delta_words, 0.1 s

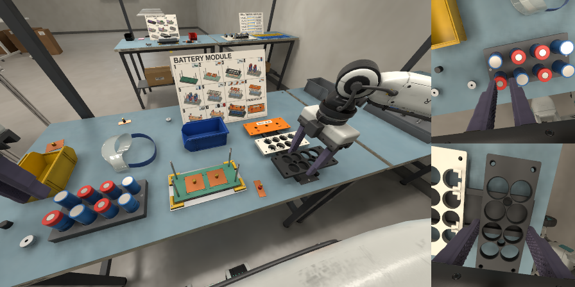R 280 372 291, 0 100 0, 28 0 -96, 80. L -372 278 133, 0 100 0, 97 0 23, 22. Base. Camera 427, 0 71 70, 100 0 0

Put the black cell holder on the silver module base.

R left 23 up 44 near 3 tipaway 0 close 10 L right 0 B500500500
